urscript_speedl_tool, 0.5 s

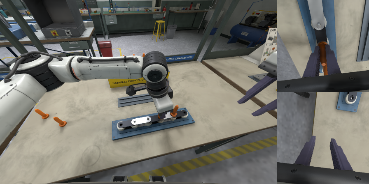R 388 265 184, 0 100 0, -20 0 98, 40. L 106 375 219, 25 97 5, -20 0 98, 15. Base. Camera 453, 0 72 69, 100 0 0

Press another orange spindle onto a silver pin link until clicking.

speedl(in_tool([0.000, 0.000, 0.000, 0.00, 0.00, 0.00]), a=5) # right
rq_move(175) # right
speedl(in_tool([-0.001, 0.000, 0.000, 0.00, 0.00, 0.00]), a=5) # left
rq_move(175) # left
set_base([0.000, 0.000, 0.000])
